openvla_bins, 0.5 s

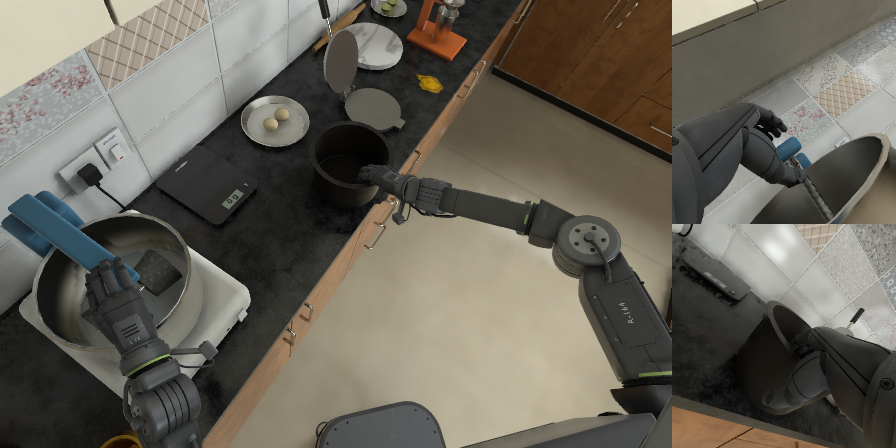R 83 -85 990, -33 25 91, -63 -78 -1, 53, tips 13 7 105, 18 72 106, 3 72 105, -10 73 102, -23 74 92. L -325 86 601, -51 -46 72, 15 78 61, 57, tips 13 -5 105, 18 -74 105, 3 -74 105, -10 -75 102, -23 -76 91. Camera 906, 11 -48 -87

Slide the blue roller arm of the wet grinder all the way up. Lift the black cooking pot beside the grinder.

128 128 130 128 128 128 168 128 128 128 128 128 128 128 128 128 128 128 128 128 128 128 127 127 129 128 128 128 181 128 128 128 128 128 128 128 128 128 128 128 128 128 128 128
